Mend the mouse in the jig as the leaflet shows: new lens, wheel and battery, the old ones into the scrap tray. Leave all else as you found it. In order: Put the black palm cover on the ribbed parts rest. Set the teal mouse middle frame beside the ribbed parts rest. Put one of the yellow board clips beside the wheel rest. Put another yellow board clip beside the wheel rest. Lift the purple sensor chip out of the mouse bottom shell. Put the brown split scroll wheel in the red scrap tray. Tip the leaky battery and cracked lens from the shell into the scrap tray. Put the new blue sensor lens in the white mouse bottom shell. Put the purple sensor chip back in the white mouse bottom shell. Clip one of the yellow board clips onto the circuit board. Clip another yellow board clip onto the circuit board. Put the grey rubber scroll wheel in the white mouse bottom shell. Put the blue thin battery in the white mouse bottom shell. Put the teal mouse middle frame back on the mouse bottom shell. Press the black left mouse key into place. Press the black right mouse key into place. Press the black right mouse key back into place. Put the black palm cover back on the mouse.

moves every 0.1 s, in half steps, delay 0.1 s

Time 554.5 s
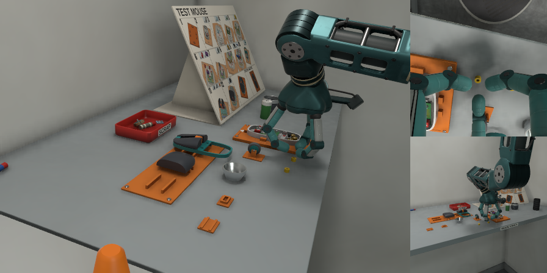C522 R548574419499600500436499423021t500481637i516509637m483510637e596512376

R504514501
R502510501
R502508501
R500506500
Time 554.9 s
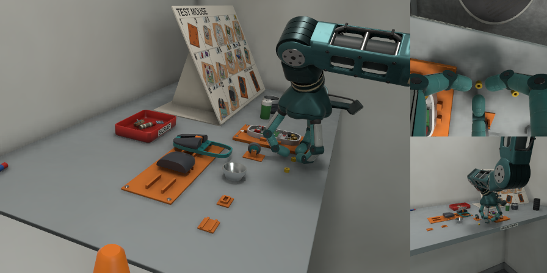C522 R549577419499600500436499423021t500481637i516509637m483510637e597512376

R500504500
hold
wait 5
Rt500505500i495497500m505497500
hold
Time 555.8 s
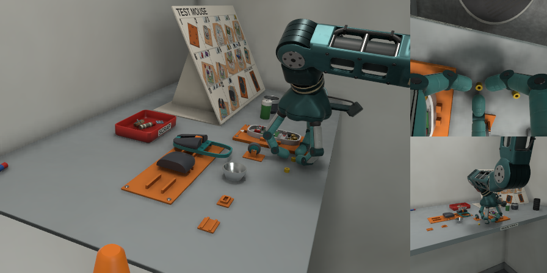C522 R549578419499600500436499423021t500481637i516509637m484510637e597512376

R501502498t500505500
Rt500504500i495497499m505497499
Rt500504500i495497499m505497499
Rt500504500i495497500m505497500
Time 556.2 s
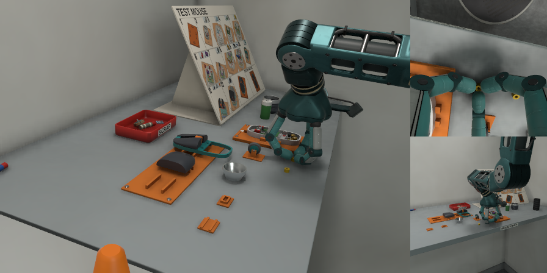C522 R549578419499600500436499423007t500488637i510506637m490506637e597512376

Rt500505500i496497500m504497500
R500500500t500501499i498499498m502499498
Rt500503496i495497495m505497495
hold
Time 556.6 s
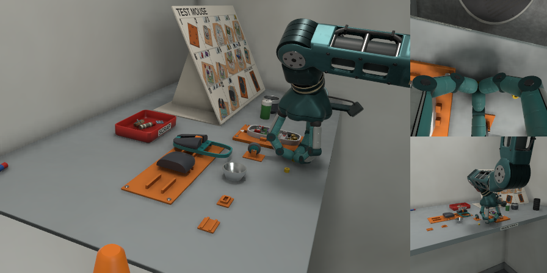C522 R549577419499600500436499423004t500489637i508505638m491505638e597512376

Rt500503497
hold
hold
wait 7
R500496500
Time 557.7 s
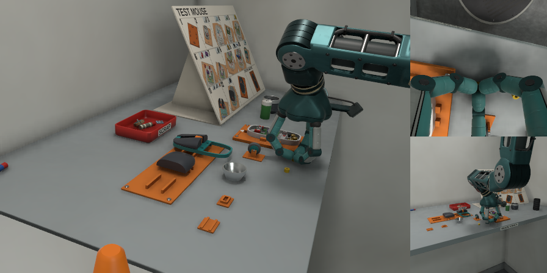C522 R549578419499600500436499423004t500489636i508505637m491505637e597512376

R500492500
R501488498
R500484500
R499478504
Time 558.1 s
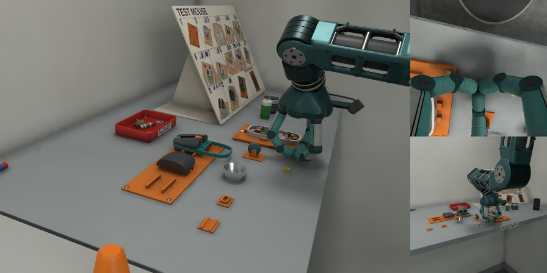C522 R549576419499600500436499423004t500489636i508505637m491505637e597512376

R499472508
R498472512
R495474515
R493476521
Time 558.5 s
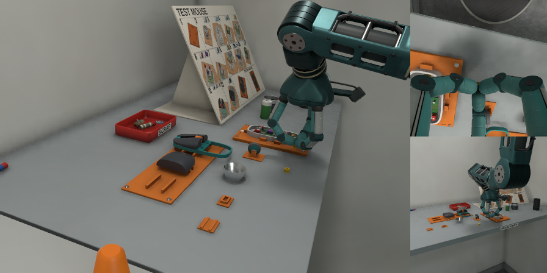C522 R549570421499600500436499423004t500489636i508505637m491505637e597512376

R494480525
R492484529
R490488530
R488490530
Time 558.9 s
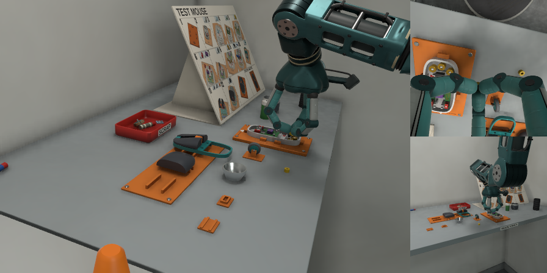C522 R547566427499600500436499423004t500489636i508505637m491505637e593511379

R486492529
R488498530
R490500530
R491502527t500502499
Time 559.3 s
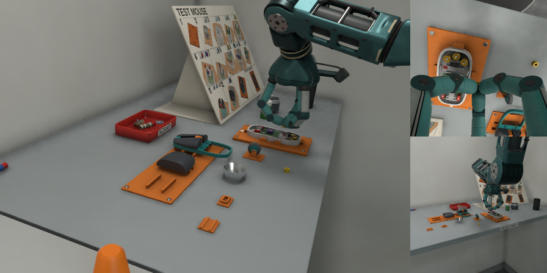C522 R544565433499600500436499423004t500489636i508505637m491505637e589510383

R492504525
R493506521
R494508517
R496510513
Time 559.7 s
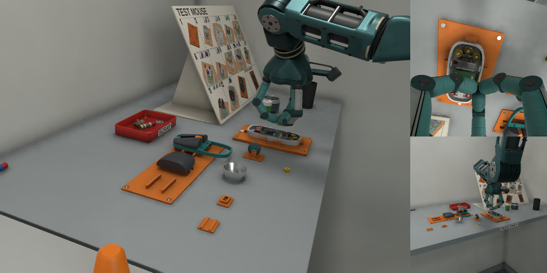C522 R543566438499600500436499423004t500489637i508505637m491505637e586509386

R496510511
R497510508
R499510504
R499508502
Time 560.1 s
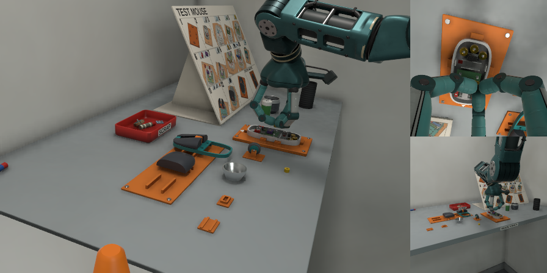C522 R542568440499600500436499423004t500489637i508505637m491505637e584508388

hold
hold
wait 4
R498504499
R498510499
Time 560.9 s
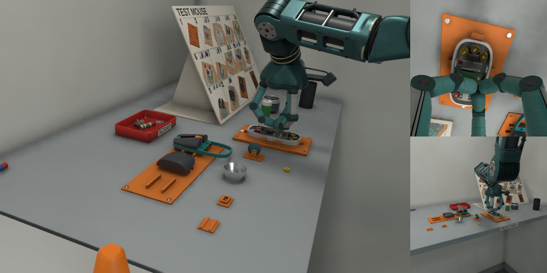C522 R542569441499600500436499423004t500489637i508505637m491505637e584508388

R500510500
R500510500
R500510500
R500508500
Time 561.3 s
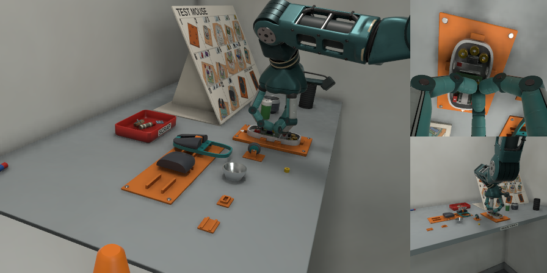C522 R542571441499600500436499423004t500489637i508505637m491505637e584508388

hold
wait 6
R500502500
hold
R500502500
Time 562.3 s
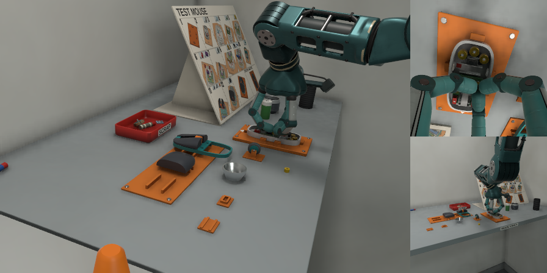C522 R542572441499600500436499423004t500489637i508505637m491505637e584508388

R500504500
hold
R500502500
R500502500
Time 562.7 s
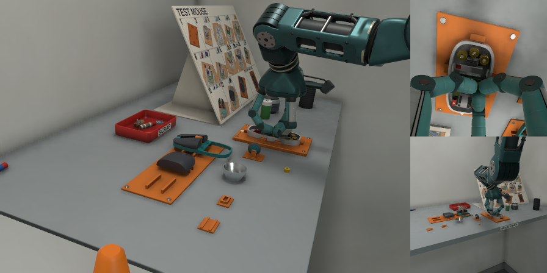C522 R542573441499600500436499423004t500489637i508505637m491505637e583508388

R500502500
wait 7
R500502500
R500504500
R500504500
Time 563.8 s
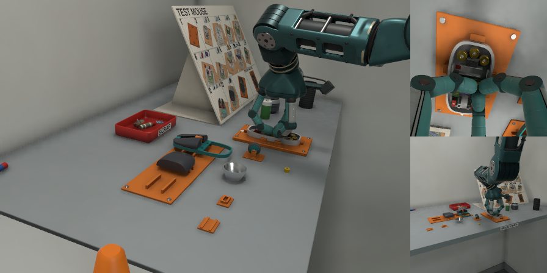C522 R542573441499600500436499423004t500489637i508505637m491505637e583508388

R500504500
R499506502
hold
R499508502
